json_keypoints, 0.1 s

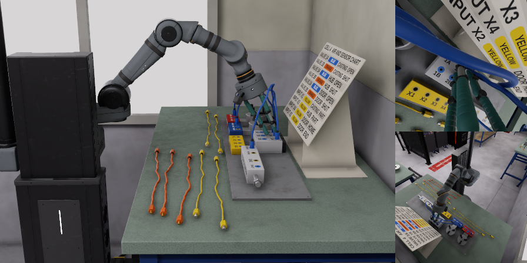R 134 -690 940, -5 -45 -89, -2 -89 45, 29. Base. Camera -1540 -414 1444, 96 -1 -29, -1 -100 -1
{"arm": {"points": [139.3, -636.6, 1047.3, 134.3, -668.4, 929.2, 133.5, -711.8, 950.9]}, "base": [0.0, 0.0, 0.000]}

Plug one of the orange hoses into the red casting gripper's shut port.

{"arm": {"points": [139.1, -607.2, 1062.8, 135.5, -637.2, 944.2, 133.6, -680.9, 965.2]}, "base": [0.1, 0.0, 0.000]}
